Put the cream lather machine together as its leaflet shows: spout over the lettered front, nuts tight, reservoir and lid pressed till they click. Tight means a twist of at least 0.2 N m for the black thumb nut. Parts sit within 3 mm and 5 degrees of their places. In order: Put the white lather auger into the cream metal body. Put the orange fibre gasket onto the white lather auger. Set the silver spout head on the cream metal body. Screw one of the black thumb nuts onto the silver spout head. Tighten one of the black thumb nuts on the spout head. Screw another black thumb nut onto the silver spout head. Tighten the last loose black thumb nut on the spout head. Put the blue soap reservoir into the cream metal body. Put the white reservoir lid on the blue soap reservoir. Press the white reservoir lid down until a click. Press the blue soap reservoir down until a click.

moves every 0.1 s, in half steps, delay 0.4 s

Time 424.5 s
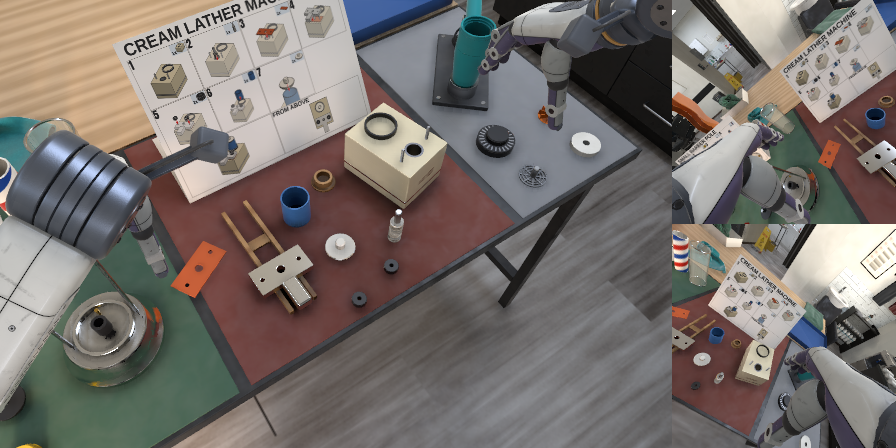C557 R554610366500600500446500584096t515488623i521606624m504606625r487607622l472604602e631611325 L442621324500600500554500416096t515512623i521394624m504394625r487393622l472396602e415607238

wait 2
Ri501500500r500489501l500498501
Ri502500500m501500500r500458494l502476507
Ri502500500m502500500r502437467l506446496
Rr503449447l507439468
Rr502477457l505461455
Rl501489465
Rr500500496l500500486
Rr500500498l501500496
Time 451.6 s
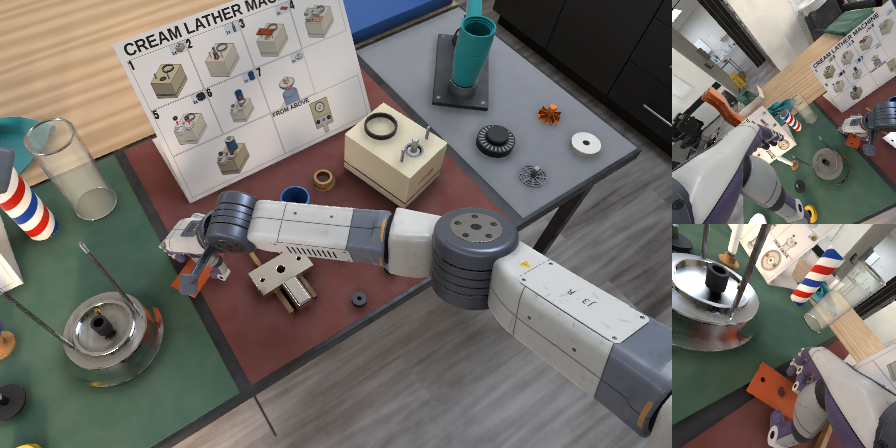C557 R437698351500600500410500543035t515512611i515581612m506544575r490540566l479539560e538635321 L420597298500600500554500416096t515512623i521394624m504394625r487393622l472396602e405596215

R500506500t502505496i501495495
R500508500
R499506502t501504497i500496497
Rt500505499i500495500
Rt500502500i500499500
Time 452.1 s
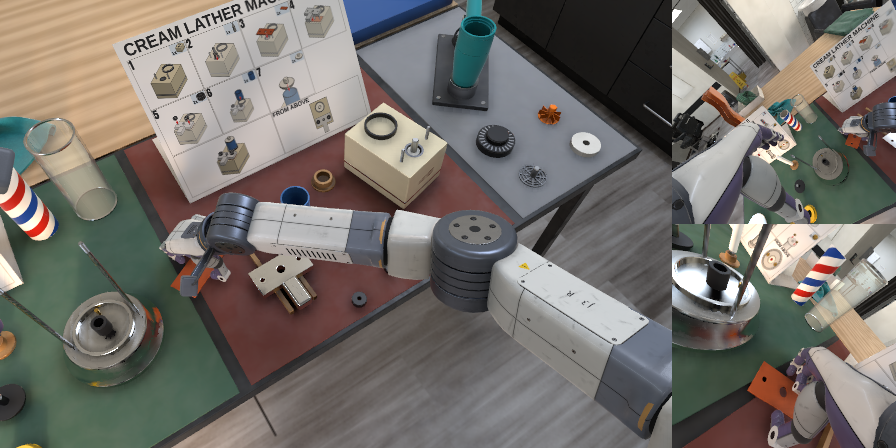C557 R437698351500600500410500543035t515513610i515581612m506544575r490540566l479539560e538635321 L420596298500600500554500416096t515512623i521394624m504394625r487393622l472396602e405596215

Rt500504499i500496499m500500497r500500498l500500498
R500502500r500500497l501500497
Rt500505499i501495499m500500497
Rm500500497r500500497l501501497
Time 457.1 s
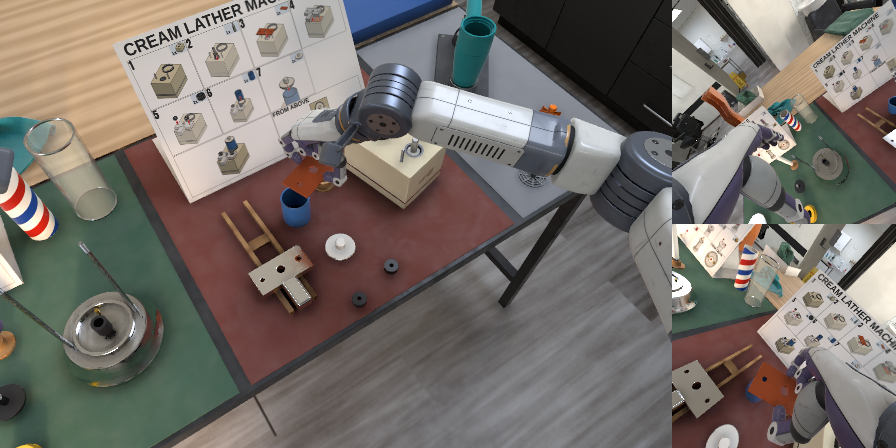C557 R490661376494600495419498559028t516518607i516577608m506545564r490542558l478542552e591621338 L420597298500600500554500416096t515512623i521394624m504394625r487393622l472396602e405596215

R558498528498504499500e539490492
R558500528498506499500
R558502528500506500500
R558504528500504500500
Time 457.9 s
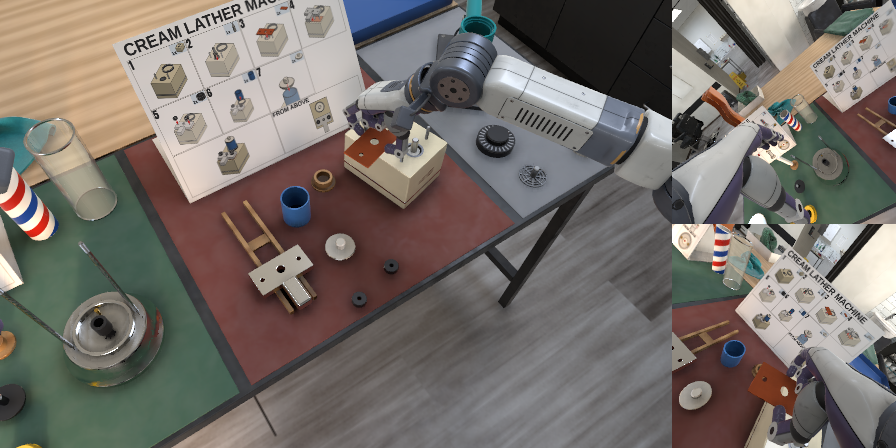C557 R513659388495600496423499564028t516518607i516577608m506545564r490542558l478542552e608618335 L420597298500600500554500416096t515512623i521394624m504394625r487393622l472396602e406596215

R533516518500502500500
R519518511
R510518507
R505512503
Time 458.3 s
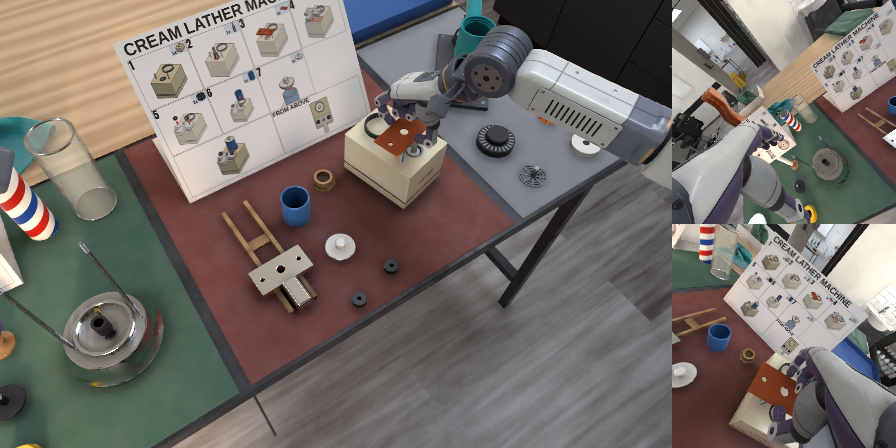C557 R526660394494600496426499567028t516518607i516577608m506545564r490542558l478542552e615618333 L420596298500600500554500416096t515512623i521394624m504394625r487393622l472396602e406596215

R502504501
hold
hold
hold
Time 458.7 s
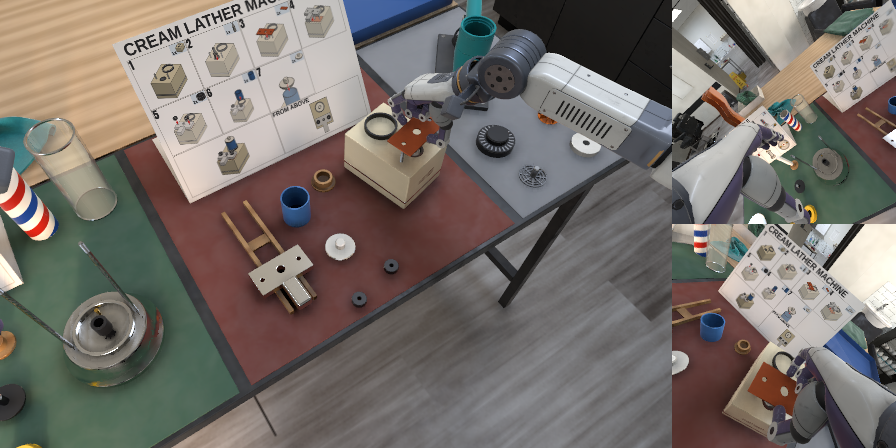C557 R532664398494600496427498568028t516518607i516577608m506545564r490542558l478542552e617619332 L420597298500600500554500416096t515512623i521394624m504394625r487393622l472396602e406596215

R500502500
R500504500499500502500
R498504499
R499504497497502501500
R499504497497502501500t501504500i500495498r499501499
R499504497
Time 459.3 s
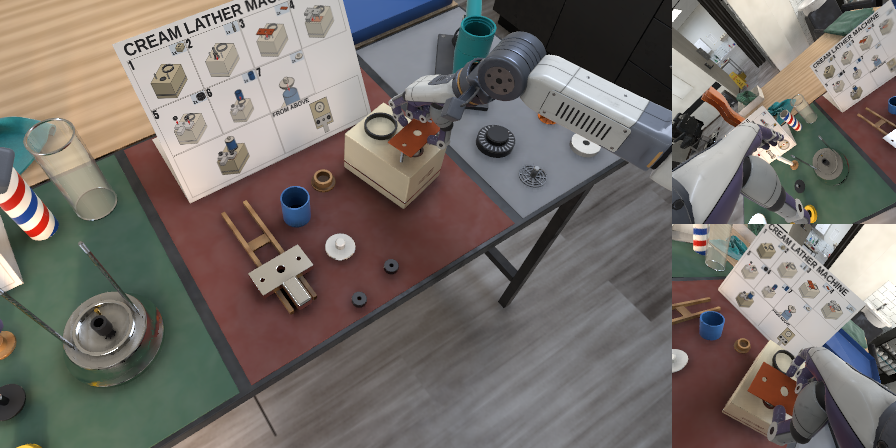C557 R533664398494600496427499568028t516518607i516577608m506545564r490542558l478542552e617620332 L420597298500600500554500416096t515512623i521394624m504394625r487393622l472396602e406596215

R498502499499500502500
hold
hold
hold
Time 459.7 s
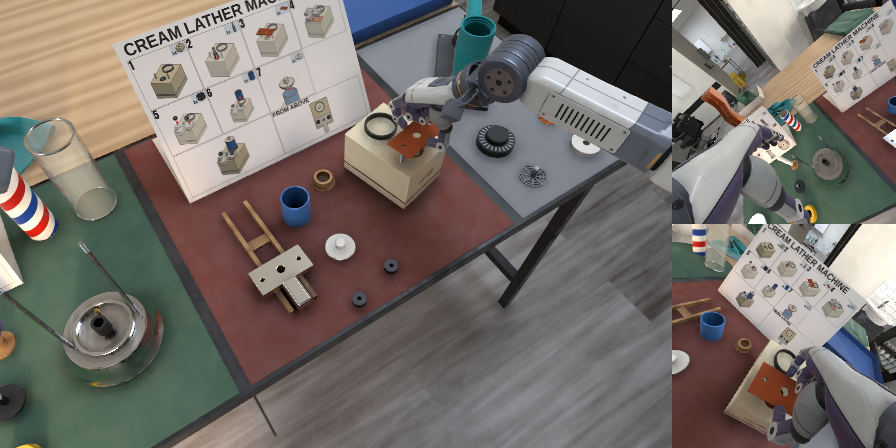C557 R532665397493600495427499569028t516518607i516577608m506545564r490542558l478542552e617620331 L420597298500600500554500416096t515512623i521394624m504394625r487393622l472396602e406596215

R502502501500498500500
R501504503500496500500
R501504503500496500500
hold
R500502500
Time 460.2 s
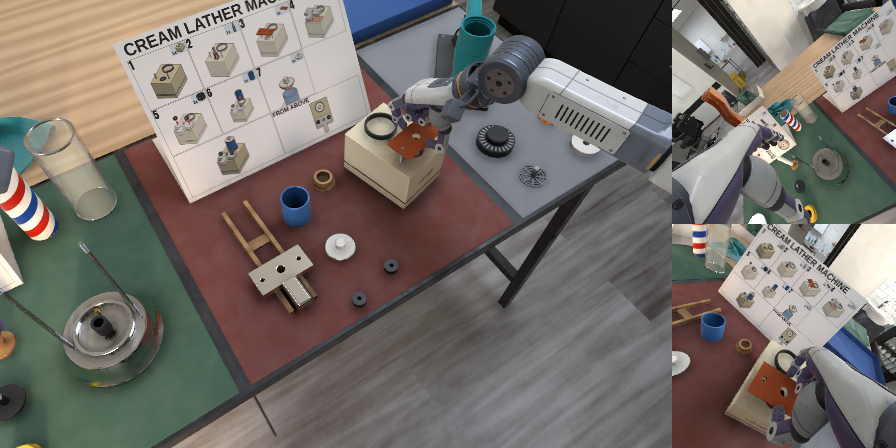C557 R532665397492600494427499569028t517517608i516576607m506545564r490543557l478542552e617620331 L420597298500600500554500416096t515512623i521394624m504394625r487393622l472396602e406596215

R500504500
R500506500
R500506500
hold
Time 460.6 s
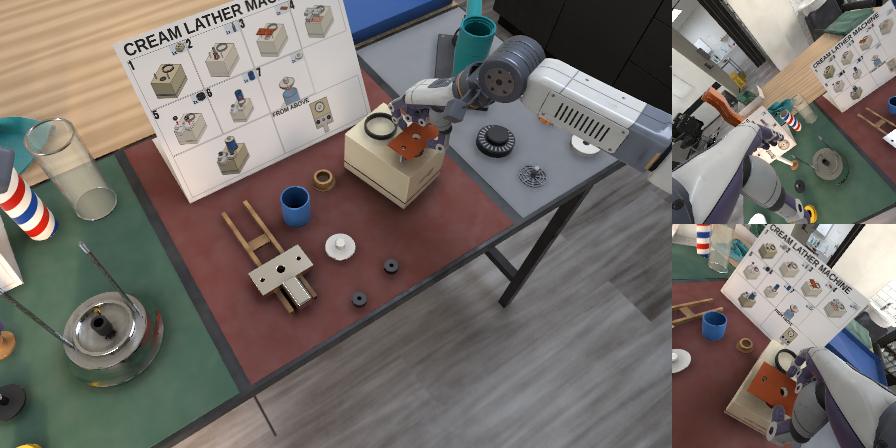C557 R532666398492600494426499567028t517517608i516576607m506545564r490543557l478542552e617621331 L420597298500600500554500416096t515512623i521394624m504394625r487393622l472396602e406596215

hold
Rt500505498
hold
hold
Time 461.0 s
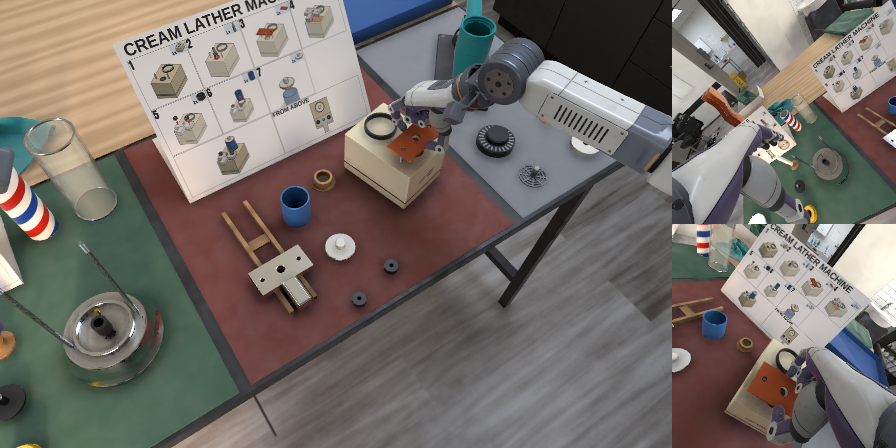C557 R532667398492600494426499567028t517517608i516576607m506545564r490543557l478542552e617621331 L420597298500600500554500416096t515512623i521394624m504394625r487393622l472396602e406596215

R500502500e499492502
R500504500
R500506500
R500510500
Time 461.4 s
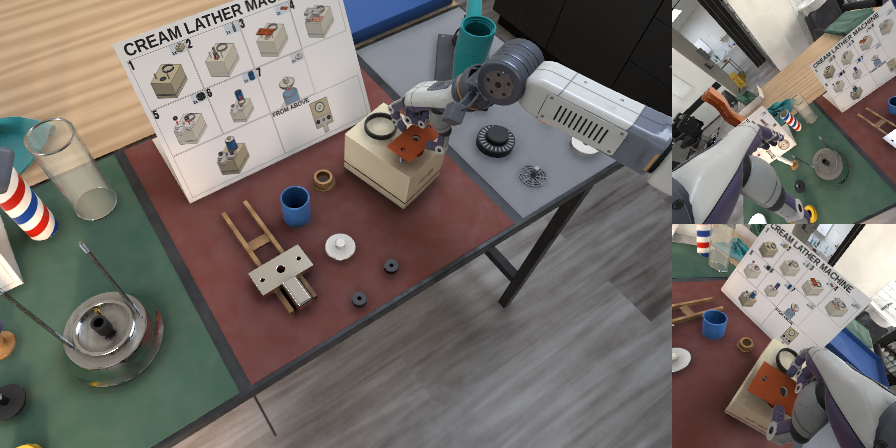C557 R532667398492600494426499567028t517517607i516576607m506545564r490543557l478542552e617621331 L420597298500600500554500416096t515512623i521394624m504394625r487393622l472396602e406596215

R500510500
R501510498
R500510500
R500508500
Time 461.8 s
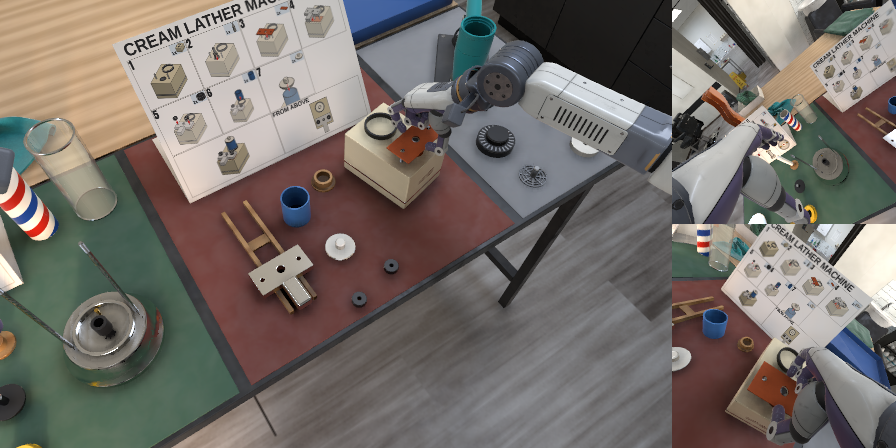C557 R532668397492600494426499567028t517518607i516577607m506545564r490543557l478542552e617620331 L420597298500600500554500416096t515512623i521394624m504394625r487393622l472396602e405596215

R499508502
R500508500
R500508500
R500506500
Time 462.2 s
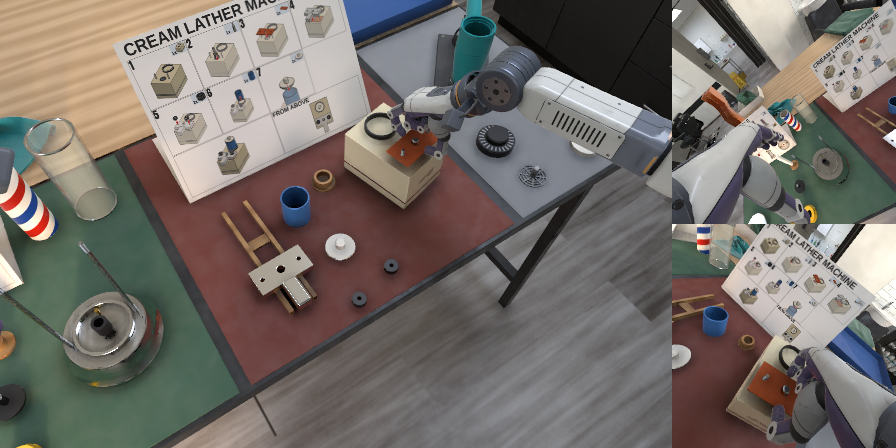C557 R532670397492600494426499567028t517518607i516577607m506545564r490543557l478542552e617621331 L420597298500600500554500416096t515512623i521394624m504394625r487393622l472396602e405596215

R498504499t499504499i501495499
R498504499
hold
hold
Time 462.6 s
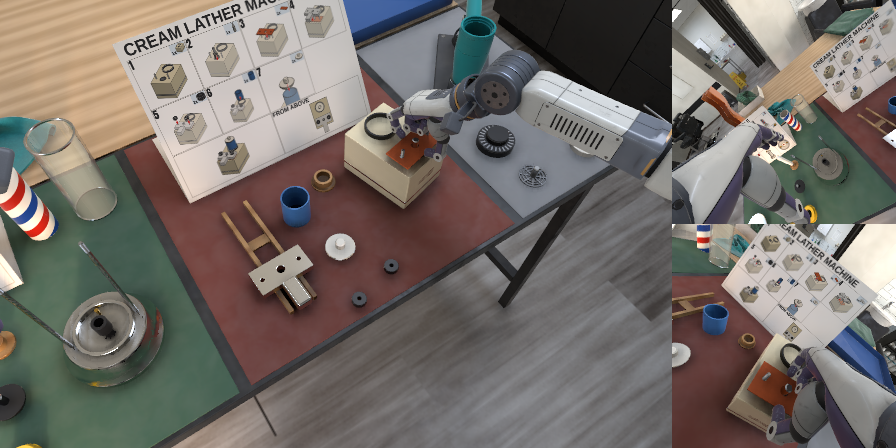C557 R532672398493600494426499567028t517518607i516577607m506545564r490543557l478542552e617622331 L420597298500600500554500416096t515512623i521394624m504394625r487393622l472396602e405596215

hold
Rt499502499i500498499
Rt500501500i500500501
Rt500498501i500502501
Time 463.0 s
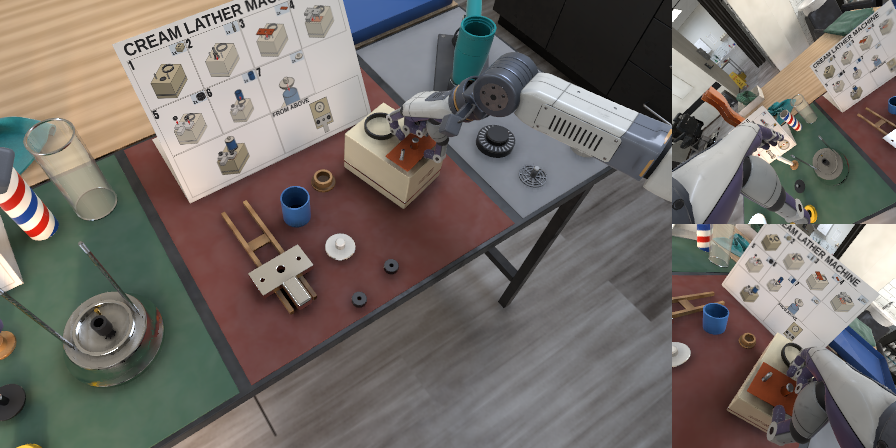C557 R532673397493600494426499567028t516517607i516576607m506545564r490543557l478542552e616622331 L420597298500600500554500416096t515512623i521394624m504394625r487393622l472396602e405596215

Rt499495503i499504504
Rt499494504i499504504m500500501r500500501l500500501
Rt499496503m500499505r500500502
Rm500499507r501497504l501497503
Rm500499507r500498504l500499503
Rt500501500m500500505r500500502l500499502
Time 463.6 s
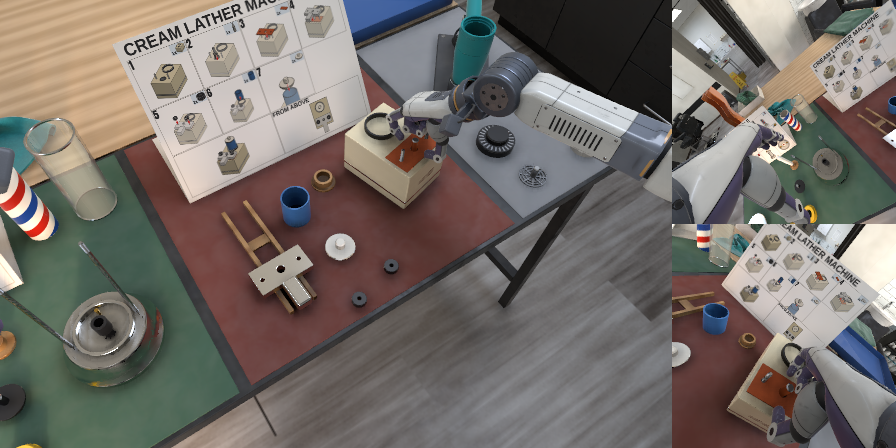C557 R532673397492600494426499567031t516516608i516579609m506545564r490543557l478542552e616622331 L420597298500600500554500416096t515512623i521394624m504394625r487393622l472396602e405596215

Rr500500502l500500502
R500494500r500500502
R500484500m500500501l500500502
R501470498r500500502
